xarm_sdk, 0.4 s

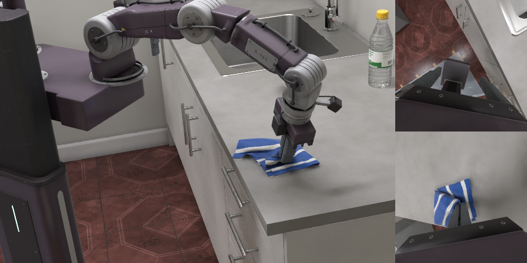R 105 -624 30, 25 32 -91, -58 -71 -40, 3. L 343 -24 128, 0 0 -100, 0 -100 0, 110. Camera -1067 -1239 787, 72 53 -46, 55 -83 -9
right.set_servo_cartesian([105.2, -624.3, 30.0, -156.1, 0.3, -39.2])
right.set_gripper_position(19)
left.set_servo_cartesian([342.8, -23.6, 128.0, -179.9, 0.1, 0.0])
left.set_gripper_position(850)

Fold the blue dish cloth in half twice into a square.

right.set_servo_cartesian([99.1, -628.8, 38.0, -157.0, -0.5, -39.1])
right.set_gripper_position(161)
left.set_servo_cartesian([342.8, -23.7, 128.0, -179.9, 0.1, 0.0])
